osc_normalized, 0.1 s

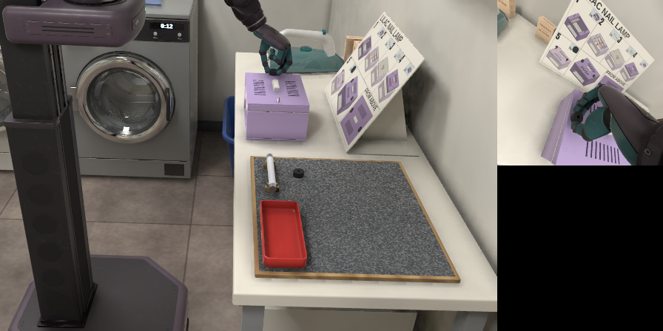R 492 254 127, 0 0 -100, 99 -14 0, 17, tips 15 28 124, 24 60 125, 6 61 125, -9 41 57, -21 41 52. Base. Camera 369 -1260 685, 4 86 -50, 100 -1 5

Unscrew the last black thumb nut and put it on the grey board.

[-0.003, 0.003, 0.000, 0.008, 0.000, 0.347, 0.95, 0.000, 0.000, 0.000, 0.000, 0.000, 0.000, 0.000, 0.000, 0.000, 0.000, 0.000, 0.000, -0.002, 0.007, -0.006, 0.000, 0.000, 0.000]
